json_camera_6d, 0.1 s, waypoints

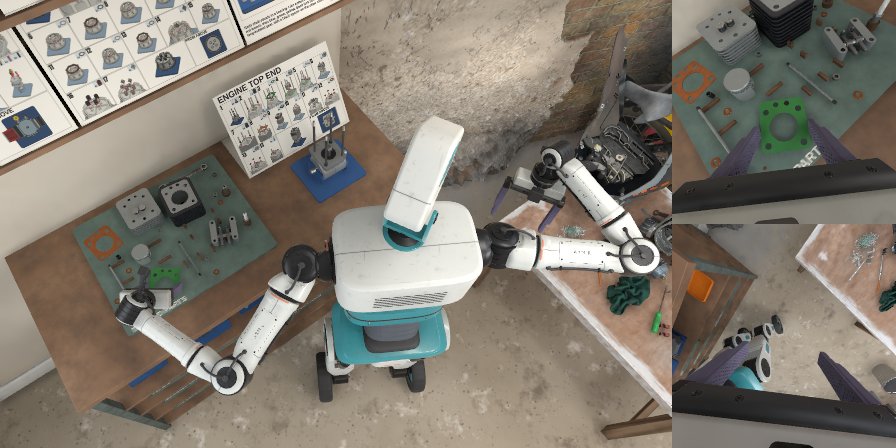R 525 -16 1459, -10 61 79, 91 37 -17, 128. L -517 188 1504, -4 -9 99, 100 0 4, 87. Base. Camera 1465, 2 -45 -89
{"right": {"position": [0.525, -0.016, 1.459], "rotation": [0.393, -0.705, 0.591, 0.914, 0.370, -0.167], "gripper": 0.128}, "left": {"position": [-0.517, 0.188, 1.504], "rotation": [0.004, -0.996, -0.094, 0.999, 0.000, 0.043], "gripper": 0.087}, "base": [0.000, 0.000, 0.000]}

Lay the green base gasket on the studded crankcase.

{"right": {"position": [0.525, -0.016, 1.459], "rotation": [0.400, -0.701, 0.590, 0.911, 0.376, -0.171], "gripper": 0.128}, "left": {"position": [-0.516, 0.173, 1.474], "rotation": [0.011, -0.995, -0.095, 0.999, 0.006, 0.045], "gripper": 0.077}, "base": [0.000, 0.000, 0.000]}
